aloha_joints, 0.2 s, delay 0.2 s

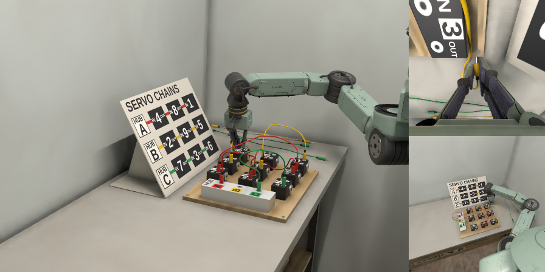R joints 59 105 -87 99 -85 99 -50, 732 -130 31, -1 -23 -97, 100 0 -1, 10. Torso joints 599. Base. Camera 174 1448 604, 38 -87 -30, -91 -41 3
[1.025, 1.828, -1.527, 1.721, -1.487, 1.731, -0.879, 0.08, 0.599, 0.000, 0.000, 0.000]

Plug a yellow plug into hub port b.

[1.048, 1.801, -1.473, 1.701, -1.424, 1.713, -0.909, 0.06, 0.599, 0.000, 0.000, 0.001]
